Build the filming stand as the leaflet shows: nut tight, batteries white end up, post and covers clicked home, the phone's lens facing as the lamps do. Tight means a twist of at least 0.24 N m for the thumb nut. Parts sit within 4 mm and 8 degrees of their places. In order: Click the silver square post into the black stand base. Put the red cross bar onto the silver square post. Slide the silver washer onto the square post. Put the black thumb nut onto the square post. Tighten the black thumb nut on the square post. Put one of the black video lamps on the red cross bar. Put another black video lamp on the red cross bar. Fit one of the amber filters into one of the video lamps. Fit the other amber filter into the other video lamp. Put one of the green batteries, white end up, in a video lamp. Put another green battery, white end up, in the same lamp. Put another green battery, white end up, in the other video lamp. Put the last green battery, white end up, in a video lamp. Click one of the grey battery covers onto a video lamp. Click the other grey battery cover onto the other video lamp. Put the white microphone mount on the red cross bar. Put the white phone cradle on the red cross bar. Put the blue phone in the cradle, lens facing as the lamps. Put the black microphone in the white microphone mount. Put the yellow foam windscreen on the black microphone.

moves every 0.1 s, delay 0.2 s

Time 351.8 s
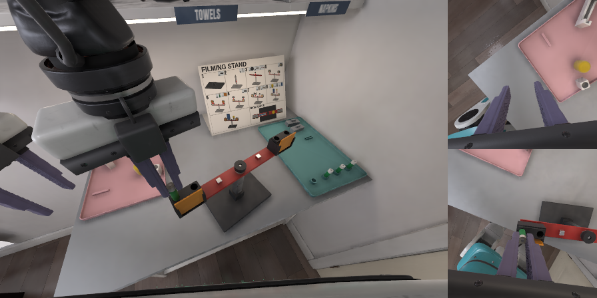C548 R478562280500600500582500557013e553490289 L414578281500600501512499599045e365533230 E497548

R500504500
R500504500
R500505500
R499505500
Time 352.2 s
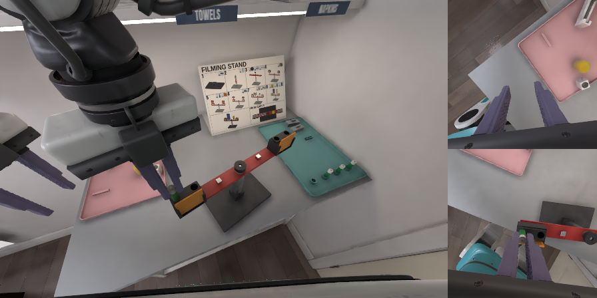C548 R478564280500600500582500557013e553490289 L414579281500600501512499599045e365533230 E497548

R499504500
R500504501
R501505501
R500505500
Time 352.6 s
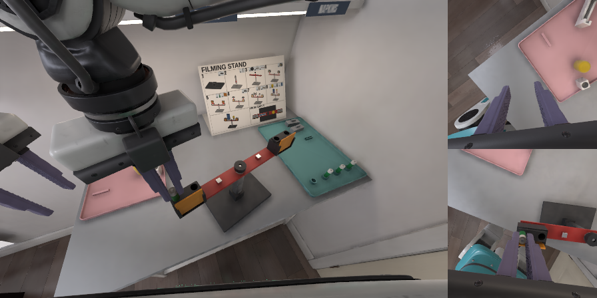C548 R478566280500600500582500557013e553491289 L414579281500600501512499599045e365533230 E497548

R500505499
R500505499
R499505499
R499505500
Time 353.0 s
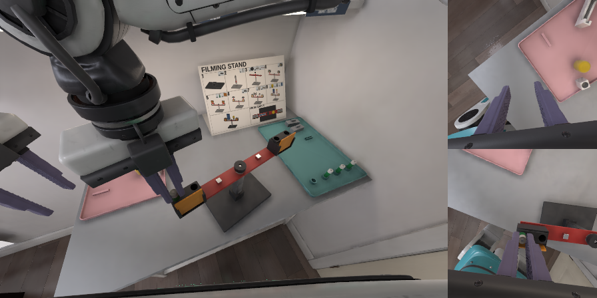C548 R478569280500600500582500557013e552492290 L414579281500600501512499599045e365533230 E497548

R500504500
R500504500
R500504500
R500504499
